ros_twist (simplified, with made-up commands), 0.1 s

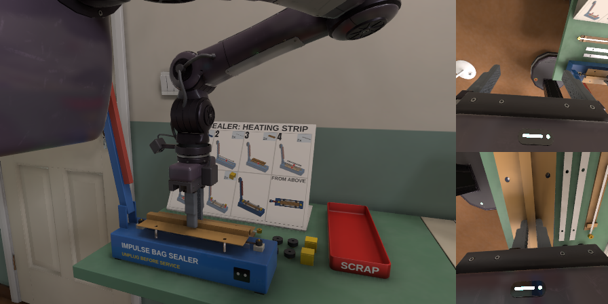R 362 -100 102, 0 0 -100, 100 -2 0, 13. L 494 289 346, 0 0 -100, 0 -100 0, 110. Base. Camera -130 -349 341, 92 33 -18, 34 -94 0

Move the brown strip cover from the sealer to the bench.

right_twist: {linear: {x: 0.000, y: -0.032, z: 0.017}, angular: {x: 0.00, y: 0.00, z: 0.00}}
right_gripper: {position: 0.010}
left_twist: {linear: {x: 0.000, y: 0.000, z: 0.000}, angular: {x: 0.00, y: 0.00, z: 0.00}}
left_gripper: {position: 0.110}
cmd_vel: {linear: {x: 0.000, y: 0.000}, angular: {z: 0.00}}
